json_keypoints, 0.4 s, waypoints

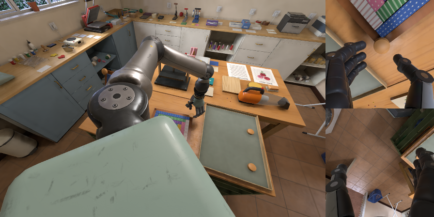R 387 -355 444, 0 0 -100, 0 100 0, 126, tips 0 -75 145, 23 74 147, 0 74 147, -23 74 147. L 492 404 85, 0 -4 -100, -7 100 -4, 52, tips 0 36 145, 23 -34 147, 0 -34 147, -23 -34 147. Base. Head 64 52. Camera 81 71 730, 27 55 -79, 90 -44 0
{"right": {"points": [387.1, -354.5, 564.4, 387.2, -427.8, 444.6, 387.2, -281.7, 444.3], "thumb": [0.0, -75.3, 145.1], "index": [23.0, 73.6, 146.7], "middle": [0.0, 73.6, 146.7], "ring": [-23.0, 73.6, 146.7]}, "left": {"points": [491.7, 408.5, 205.0, 489.6, 439.8, 83.6, 494.9, 367.7, 86.5], "thumb": [0.0, 35.8, 145.2], "index": [23.0, -33.7, 146.8], "middle": [0.0, -34.1, 146.8], "ring": [-23.0, -33.8, 146.8]}, "base": [0.0, 0.0, 0.000], "head": [1.113, 0.906]}

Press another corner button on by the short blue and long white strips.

{"right": {"points": [390.1, -357.3, 562.8, 389.9, -430.2, 442.7, 390.0, -284.1, 442.8]}, "left": {"points": [494.1, 406.3, 204.7, 491.6, 438.0, 83.4, 497.0, 365.7, 86.1], "thumb": [0.0, 35.7, 145.3], "index": [23.0, -34.0, 147.2], "middle": [0.0, -33.6, 146.9], "ring": [-23.0, -34.1, 146.8]}, "base": [50.1, -49.2, 0.000], "head": [1.112, 0.906]}
